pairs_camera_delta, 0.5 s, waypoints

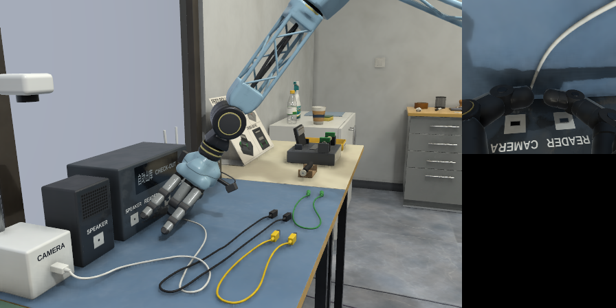R -137 153 1025, -47 85 24, -32 9 -94, 11, tips 0 -18 158, 30 123 159, 0 15 160, -30 123 158. Camera 382, -1 -98 -21

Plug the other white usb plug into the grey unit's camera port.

position x=-4 y=+4 z=-9 rotation rx=-0.1 ry=-0.1 rz=+0.0 grip=+1 thumb thumb_x=+0 thumb_y=+0 thumb_z=-1 index index_x=+0 index_y=+2 index_z=-2 middle middle_x=+0 middle_y=+0 middle_z=+0 ring ring_x=+0 ring_y=+2 ring_z=-1
